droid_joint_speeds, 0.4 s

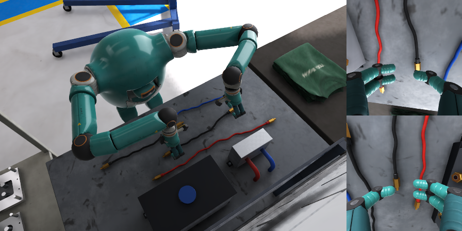R joints 120 47 -72 104 92 -96 79, 485 -37 59, 11 -5 -99, 99 8 11, 33, tips 0 -26 129, 12 24 130, -12 24 130. L joints 97 88 -53 120 92 -98 51, 470 302 73, 14 12 -98, -99 10 -13, 33, tips 0 26 129, 12 -24 130, -12 -24 130. Torso joints 370. Base. Camera 848 -188 998, -47 22 -86, 51 86 -5

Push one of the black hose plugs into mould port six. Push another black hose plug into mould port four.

[0.00, -0.07, -0.09, -0.24, 0.30, -0.14, -0.17, 0.73, 0.000, 0.000, 0.000, 0.000, 0.000, 0.000, 0.000, 0.000, 0.000, -0.09, -0.02, -0.08, -0.17, 0.26, -0.13, 0.19, 0.74, 0.000, 0.000, 0.000, 0.000, 0.000, 0.000, 0.000, 0.000, 0.000, -0.002, 0.000, 0.000, 0.000]
